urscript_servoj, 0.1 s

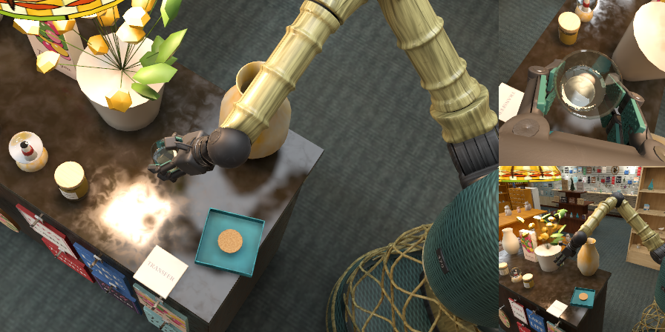R joints 148 38 34 110 85 64 93, 802 -327 249, 53 -34 -77, -54 -84 0, 60. Torso joints 655. Camera 827 274 1541, -15 -39 -91, -98 21 7
servoj([2.5815, 0.6676, 0.5853, 1.9134, 1.4880, 1.1125, 1.6182])
rq_move(118)
set_torso([0.655])

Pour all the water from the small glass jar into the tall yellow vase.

servoj([2.6789, 0.7075, 0.5768, 1.9640, 1.5418, 1.1803, 1.5997])
rq_move(141)
